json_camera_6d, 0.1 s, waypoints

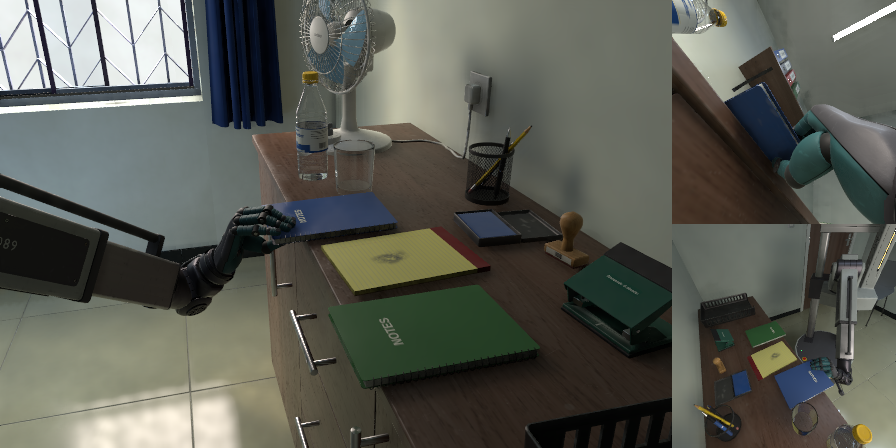R -78 5 970, 98 -4 -19, -11 -91 -40, 7, tips 15 35 121, 17 57 121, 4 58 123, -13 58 120, -28 59 108. Camera 404, -1 -91 -41
{"arm": {"position": [-0.078, 0.005, 0.970], "rotation": [0.154, -0.411, 0.899, -0.114, -0.911, -0.397], "gripper": 0.007, "thumb": [0.015, 0.035, 0.121], "index": [0.017, 0.057, 0.121], "middle": [0.004, 0.058, 0.123], "ring": [-0.013, 0.058, 0.120], "little": [-0.028, 0.059, 0.108]}}

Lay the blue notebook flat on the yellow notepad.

{"arm": {"position": [-0.078, 0.005, 0.970], "rotation": [0.152, -0.414, 0.898, -0.104, -0.910, -0.402], "gripper": 0.000, "thumb": [0.021, 0.071, 0.101], "index": [0.020, 0.038, 0.114], "middle": [0.005, 0.047, 0.118], "ring": [-0.012, 0.052, 0.118], "little": [-0.027, 0.058, 0.108]}}
